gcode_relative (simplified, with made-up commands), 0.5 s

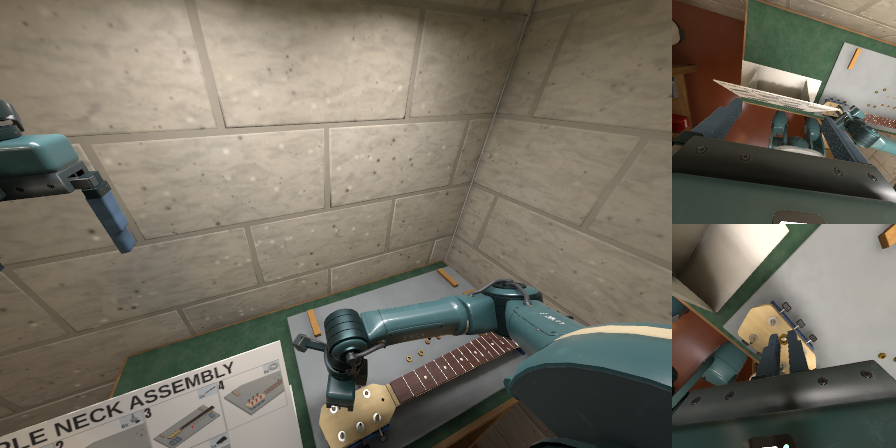R 304 -123 102, 1 1 -100, 88 -48 0, 12. L 414 184 488, 0 0 -100, 0 -100 0, 110. Base. Head -22 32. Camera 112 -33 651, 79 -32 -53, -37 -93 0

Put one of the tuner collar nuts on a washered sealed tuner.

T1 G91 G1 X-3.7 Y16.4 Z-13.8 A0.3 B-0.3 C3.3 S8.2
